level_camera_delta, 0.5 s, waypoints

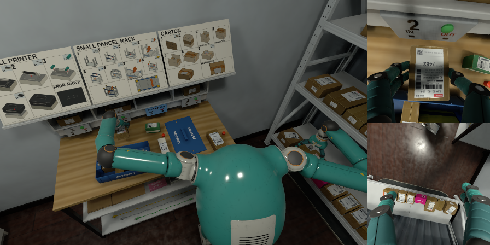R 717 1013 648, 0 100 0, -59 0 80, 126, tips 0 -75 146, 12 74 147, -12 74 147. L -438 950 817, -10 90 43, 95 -5 31, 69, tips 0 44 145, 12 -42 146, -12 -42 146. Base. Camera 1084, -2 74 67, 100 3 0

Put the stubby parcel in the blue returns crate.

R500500500i500500500m500500500 L467485433500433500485t500470493i500525496m500525496
